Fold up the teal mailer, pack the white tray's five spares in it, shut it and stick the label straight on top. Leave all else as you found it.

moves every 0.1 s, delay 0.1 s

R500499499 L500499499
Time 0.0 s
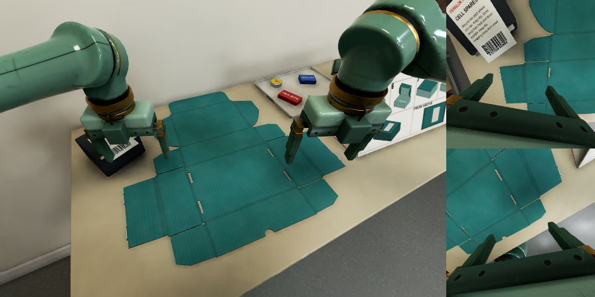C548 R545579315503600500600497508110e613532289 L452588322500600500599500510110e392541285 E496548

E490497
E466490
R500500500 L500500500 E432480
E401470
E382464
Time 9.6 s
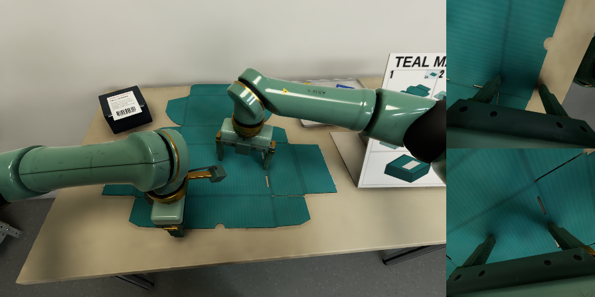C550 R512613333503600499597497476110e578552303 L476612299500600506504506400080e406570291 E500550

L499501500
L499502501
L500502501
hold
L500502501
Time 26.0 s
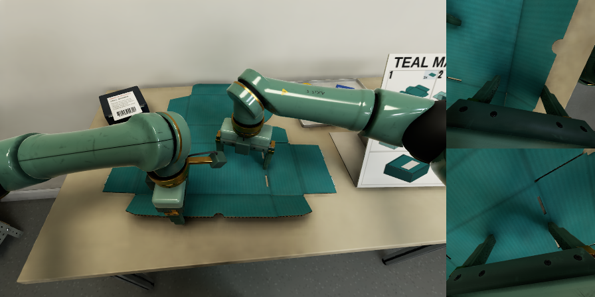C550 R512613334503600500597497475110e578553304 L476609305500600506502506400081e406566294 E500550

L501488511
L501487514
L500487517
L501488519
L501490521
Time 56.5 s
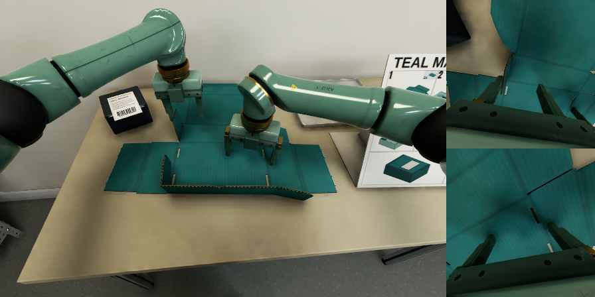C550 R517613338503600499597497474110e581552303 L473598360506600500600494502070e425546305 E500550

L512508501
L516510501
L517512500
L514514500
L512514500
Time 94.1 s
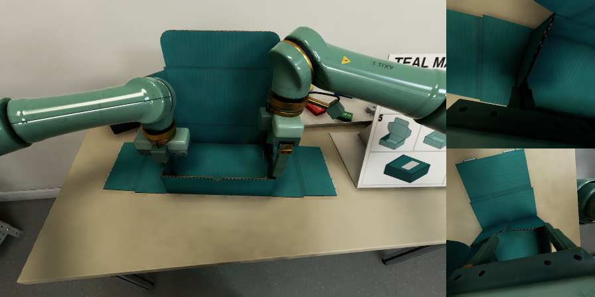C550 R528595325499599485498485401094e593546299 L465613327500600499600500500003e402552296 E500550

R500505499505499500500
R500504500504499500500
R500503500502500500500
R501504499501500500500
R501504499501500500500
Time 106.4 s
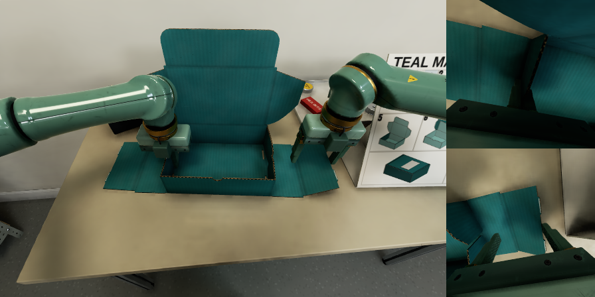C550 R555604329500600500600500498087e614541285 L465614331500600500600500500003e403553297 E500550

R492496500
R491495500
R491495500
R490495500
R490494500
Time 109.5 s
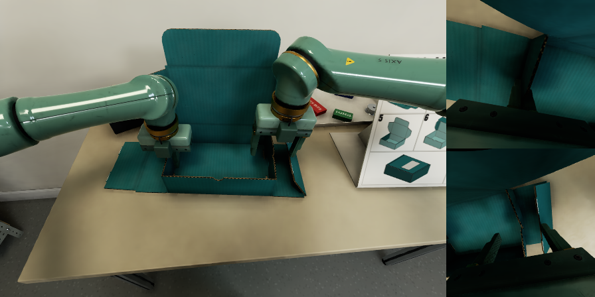C550 R529599330500600500600500498085e596539298 L466614331500600500600500500003e404553297 E500550

hold
R500499500 L501510498
R504497500
R508493500 L501511498
R513490499
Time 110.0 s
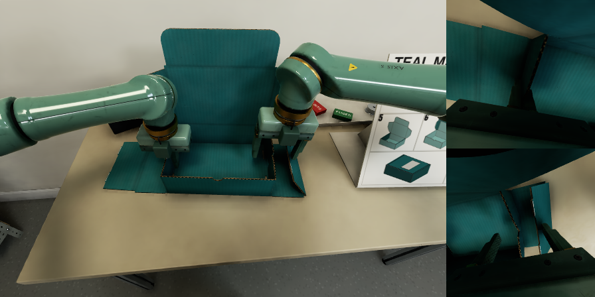C550 R530600329499600500600501498085e598540297 L465614331500600500600500500003e404553296 E500550

R517488499
R520487500
R520487500
R519487499
R517489498
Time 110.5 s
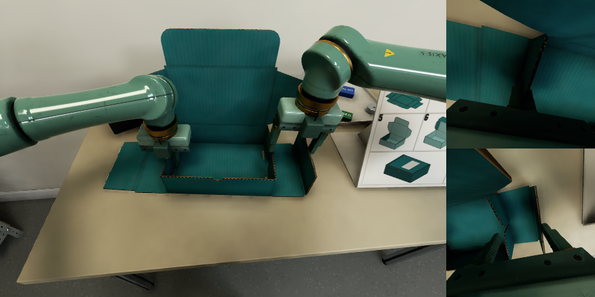C550 R540593329498600500600502498085e605536292 L465614331500600500600500500003e404553297 E500550

R510494498
R503499500
hold
hold
R503504502500500499525
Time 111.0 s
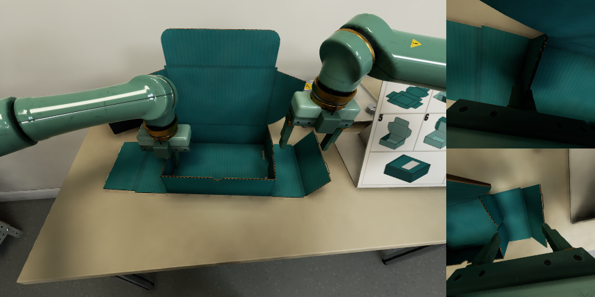C550 R544590328498600500600502498085e609534290 L465614331500600500600500500003e404553297 E500550

R505509503
R503513502500500499500
R499515501
R492512501
R487508501
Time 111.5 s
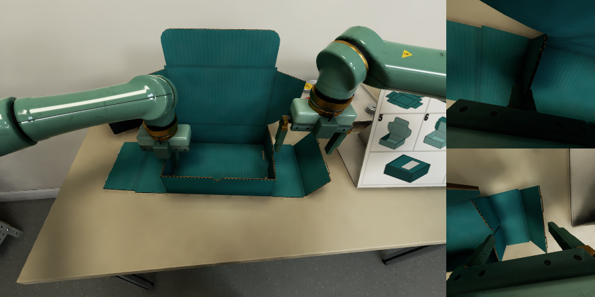C550 R545595329500600500600500498110e609536290 L465614331500600500600500500003e404553297 E500550

R485506501
R485511500
R486523500
R487535500 L501512498
R500502503500500500500 L500502502500500500500
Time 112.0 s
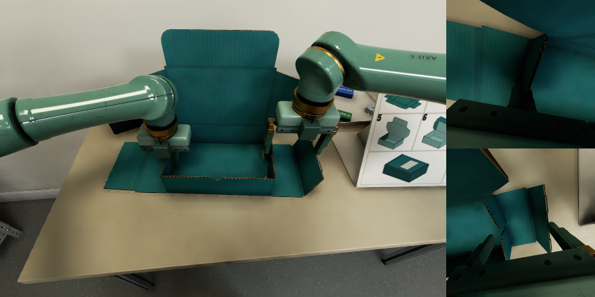C549 R539596330506600502600494497110e601535297 L465614332500600500600500500003e404553298 E500550

R501501503499500503500 B500500500
hold
hold
hold
hold
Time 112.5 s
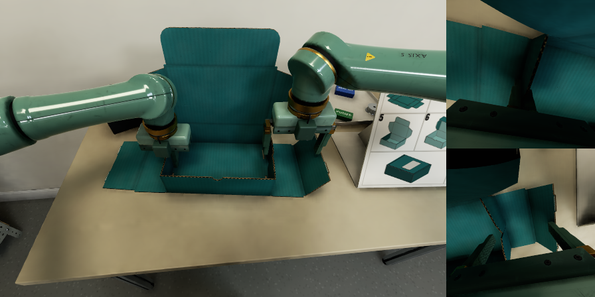C550 R539596330507600501600493498110e601535295 L465613331500600500600500500003e404552296 E500550

hold
hold
L500505500
L500510500
R500500500 L500512500
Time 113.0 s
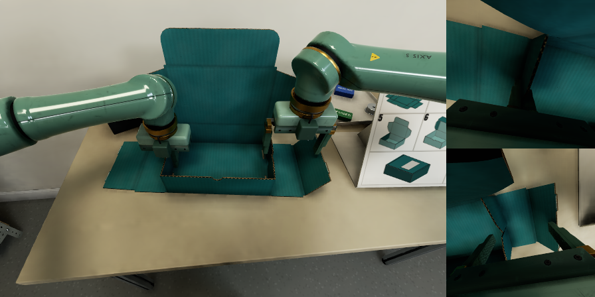C550 R539596330505600501600495498110e602535295 L465614332500600500600500500003e404553296 E500550

L500513500
hold
L500512500
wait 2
R501495501500500502500
R504491500499500505500 L500511500
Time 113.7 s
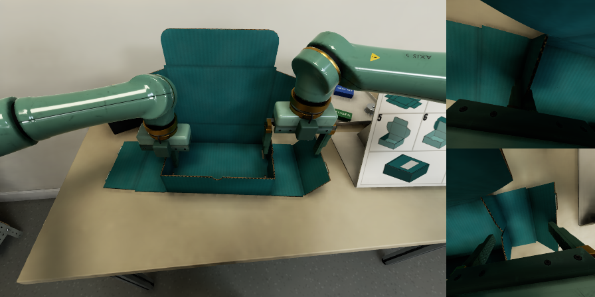C550 R539595330504600501600496498110e603535294 L465614332500600500600500500003e404553297 E500550

R513491500499500507500
R519495500500500508500
R518501501500500509500
R512507501500500509500
R505513501500500507500
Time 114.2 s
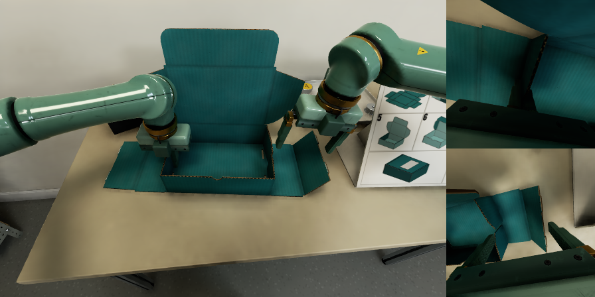C550 R546593330490600501599510498110e612537288 L465614332500600500600500500003e404553297 E500550

R500516501500500505500
R499511501
R500504501
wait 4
R500502502
hold
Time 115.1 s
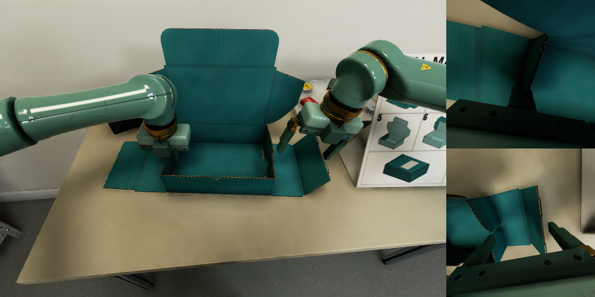C550 R547598329484599501599516498110e615541285 L465614332500600500600500500003e404553297 E500550

hold
hold
R493501501
R486501501
R482501502
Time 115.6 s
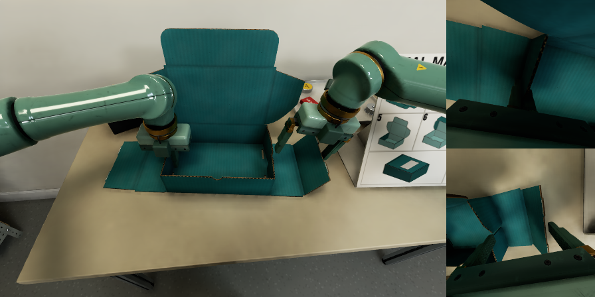C550 R545598330484599501599516498110e614541285 L465614332500600500600500500003e404553297 E500550

R483503502500500498500
R486510502500500496500
R489518502499500494500
R492523501499500493500
R495523500500500493500
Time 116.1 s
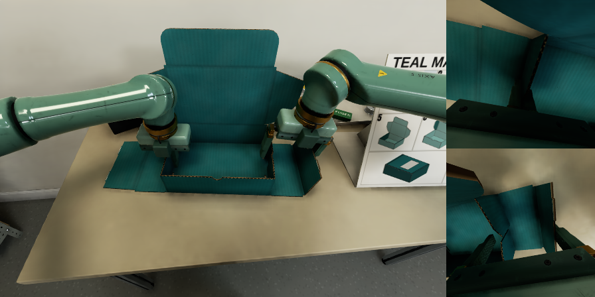C550 R537605330493600500600507498110e605543293 L465614332500600500600500500003e404553297 E500550

R497521501500500494500
R498516501500500496500
R499509500
hold
R500501501
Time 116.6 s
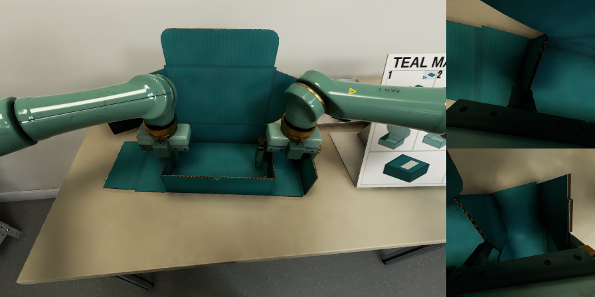C550 R536612330499600500600501498110e601545295 L465614332500600500600500500003e404553297 E500550

hold
R499501501
R500502501
R500503501
R500503501
R500503501
R500503501
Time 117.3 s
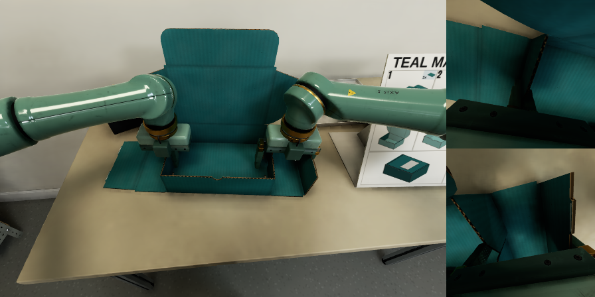C550 R536613330499600500600501498110e601545295 L465614332500600500600500500003e404553297 E500550

R500503502
hold
R500500501
hold
hold
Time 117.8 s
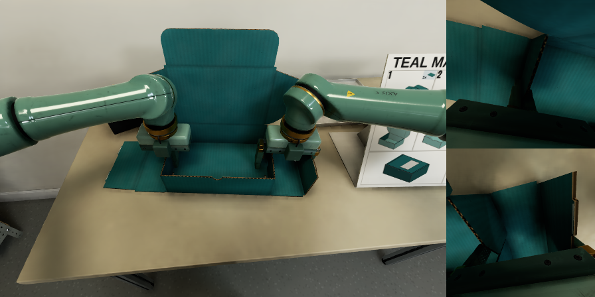C550 R536613330499600500600501497110e601546295 L465614332500600500600500500003e404553297 E500550

R500501501
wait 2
R499501502
R497501502
R495501501
R495501501
hold
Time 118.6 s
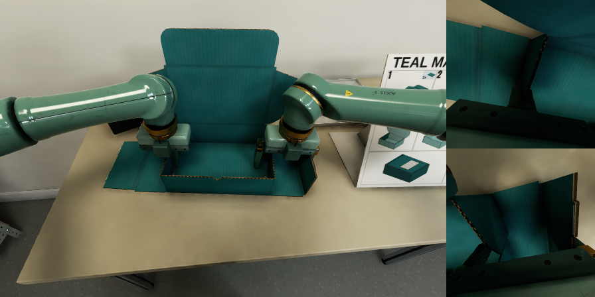C550 R536613330499600500600501497110e600546295 L465614332500600500600500500003e404553297 E500550

hold
L501511500
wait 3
R496499501
R495497501
R495496501
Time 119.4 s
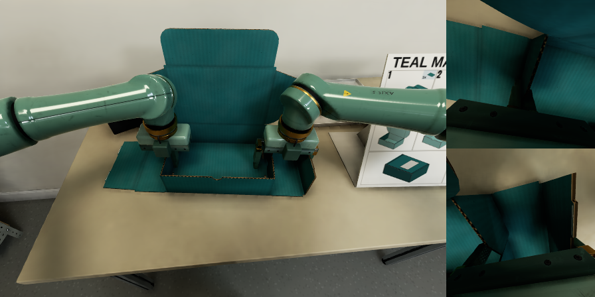C550 R535613330500600500600500497110e600546296 L465614332500600500600500500003e404553297 E500550

R495495501
R495494501
R494494501
R494493501
R494492501
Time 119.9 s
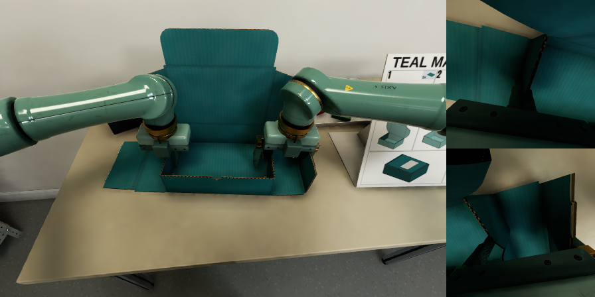C550 R535611330500600500600500497110e599544296 L465614332500600500600500500003e404553297 E500550

R493492501
R493492501
R493492501
R493492501
R493492501
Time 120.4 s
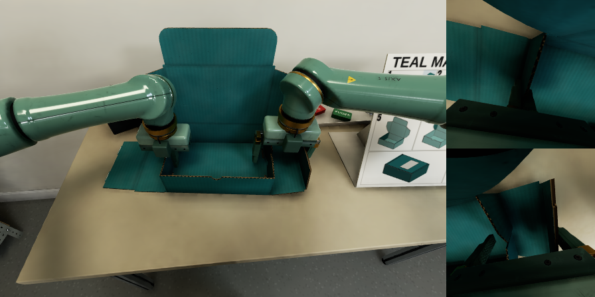C550 R534606330500600500600500497110e599541297 L465614332500600501600500500003e403553297 E500550

R493493501
hold
hold
hold
hold
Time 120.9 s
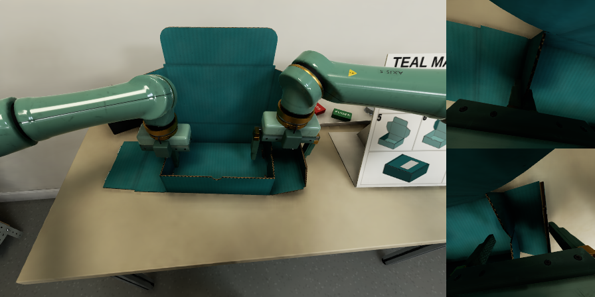C550 R533604330500600500600500497110e598540297 L465614332500600501600500500003e404553297 E500550

hold
hold
R495498501
R493496501
R492495501
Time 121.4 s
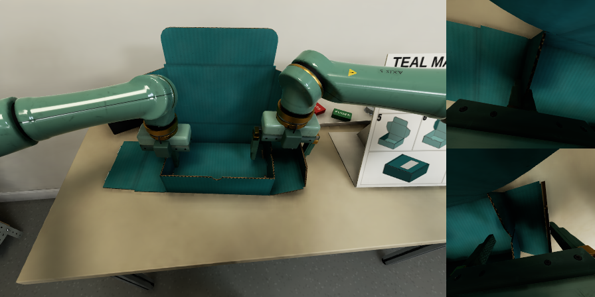C550 R532603330500600500600500497110e598540297 L465614332500600501600500500003e404553297 E500550

R492495501
R491495501
R491494501
R490494501
R490495501
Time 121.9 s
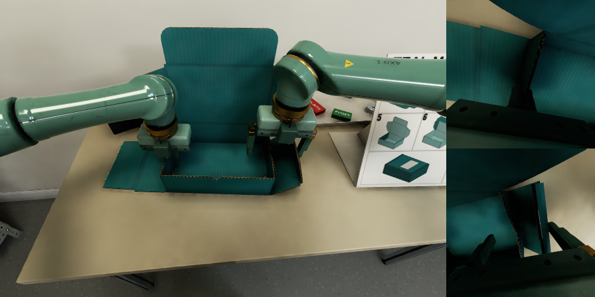C550 R529599331500600500600500497110e596538298 L465614332500600501600500500003e404553297 E500550

R490495501
R491495501
R493497501
hold
hold
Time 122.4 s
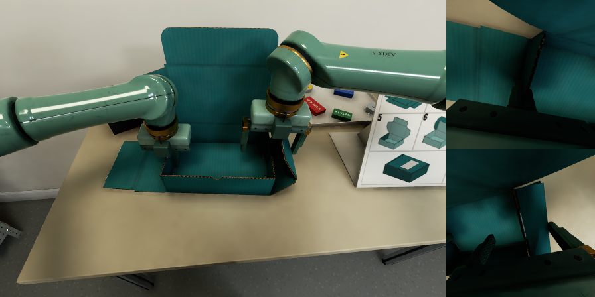C550 R526596331500600500600500497110e593536300 L465614332500600501600500500003e404553297 E500550

hold
R495502499
R491502498
R488501499499499504500
R488500501499499508500
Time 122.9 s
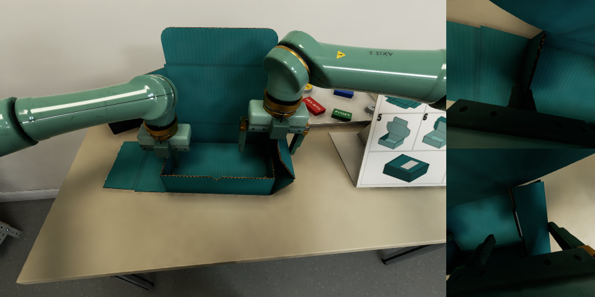C550 R524596330500600500600500498110e592536300 L465614332500600501600500500003e404553297 E500550

R489497502500500512500
R490494501501500516500
R492492500501500518500
R494491500500500519500
R496491501500500518500
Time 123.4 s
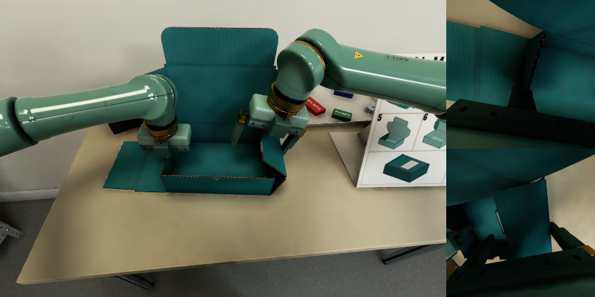C550 R519593330477597501597523498110e598542297 L465614332500600501600500500003e404553297 E500550

R498491501500500518500
R499491501500500519500
R501492501500500519500
R502494501500500516500
R501496501501500512500
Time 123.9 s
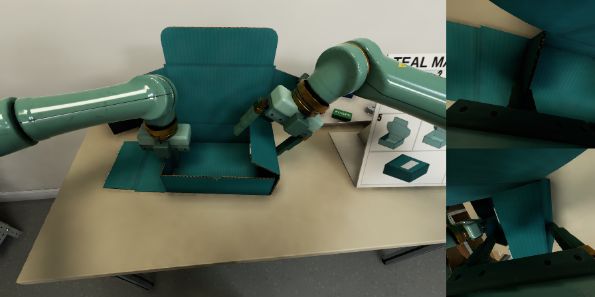C550 R518588330445583501583555498110e609552288 L465614332500600501600500500003e404553297 E500550

R500498501
R500500501500500502500
hold
R499501501
hold
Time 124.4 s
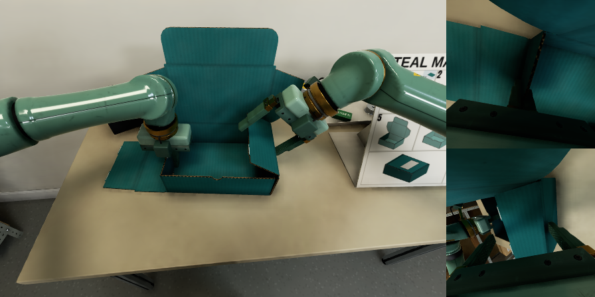C550 R519587330436577502577564499110e612555285 L465614332500600501600500500003e404553297 E500550

hold
R500500501499500507500
R501499502499500512500
R502500502500500509500
hold
hold
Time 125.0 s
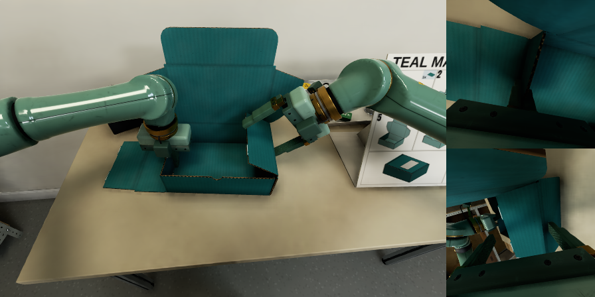C550 R520586330427569502569573499110e614558282 L465614332500600501600500500003e404553297 E500550

R502505501500500500497
R506509501
R509511501499500499497
R509512501499500498500
R508511500500500496497
